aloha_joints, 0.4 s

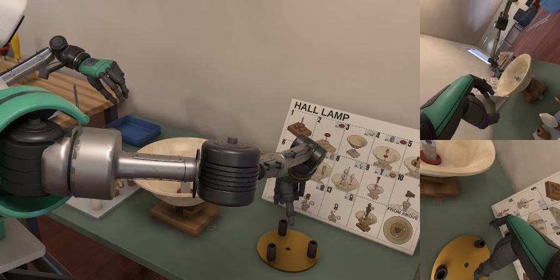R joints 89 45 -102 58 115 -51 -47, 614 -304 802, -11 -13 -99, 63 76 -17, 96, tips 15 -12 123, 24 104 125, 7 106 125, -10 39 70, -21 39 63. L joints 26 51 -5 104 113 -71 -74, 490 204 990, 34 -47 -81, 0 87 -50, 37, tips 15 -21 124, 24 -73 125, 6 -73 125, -10 -40 66, -21 -39 59. Torso joints 238. Base. Camera -200 -813 1504, 64 61 -47, 69 -72 1
[0.453, 0.895, -0.089, 1.821, 1.970, -1.239, -1.292, 0.39, 0.015, -0.021, 0.124, 0.024, -0.073, 0.125, 0.006, -0.073, 0.125, -0.010, -0.040, 0.066, -0.021, -0.039, 0.059, 1.546, 0.786, -1.773, 1.012, 2.006, -0.893, -0.827, 1.00, 0.015, -0.012, 0.123, 0.024, 0.104, 0.125, 0.007, 0.106, 0.125, -0.010, 0.039, 0.070, -0.021, 0.039, 0.063, 0.238, 0.000, 0.000, 0.000]

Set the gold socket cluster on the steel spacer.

[0.453, 0.895, -0.089, 1.821, 1.970, -1.239, -1.291, 0.39, 0.015, -0.020, 0.124, 0.024, -0.073, 0.125, 0.006, -0.073, 0.125, -0.010, -0.040, 0.066, -0.021, -0.039, 0.059, 1.543, 0.788, -1.773, 1.014, 2.005, -0.890, -0.827, 0.82, 0.015, 0.001, 0.124, 0.024, 0.092, 0.125, 0.007, 0.092, 0.125, -0.010, 0.040, 0.066, -0.021, 0.039, 0.060, 0.238, 0.000, 0.000, 0.000]
